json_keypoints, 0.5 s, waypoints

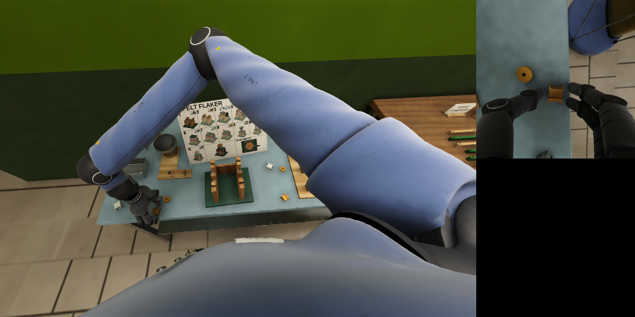R 419 296 12, 0 -1 -100, -97 26 0, 39, tips 0 -31 176, 15 31 178, -15 30 178. Base. Camera 125 -14 781, 53 -11 -84, -20 -98 0
{"arm": {"points": [419.4, 296.7, 131.6, 448.0, 288.1, 11.7, 391.0, 303.2, 11.5], "thumb": [0.0, -31.1, 176.3], "index": [15.2, 30.6, 178.1], "middle": [-15.2, 30.2, 178.0]}, "base": [0.0, 0.0, 0.000]}

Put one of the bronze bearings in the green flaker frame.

{"arm": {"points": [420.0, 297.4, 130.0, 445.4, 289.8, 10.1, 395.0, 303.2, 9.9], "thumb": [0.0, -28.4, 176.6], "index": [15.2, 26.2, 178.0], "middle": [-15.2, 26.1, 178.3]}}
